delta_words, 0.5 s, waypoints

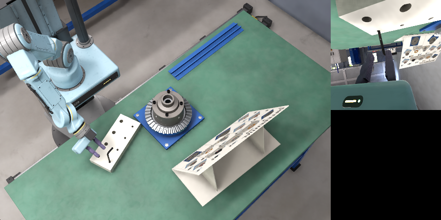R -303 1358 603, 65 63 -43, 54 2 84, 28. Base. Camera 1453, -3 87 49, 100 4 0

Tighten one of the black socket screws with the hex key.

R right 1 up 35 away 1 tipnear 4 ccw 27 tipleft 20
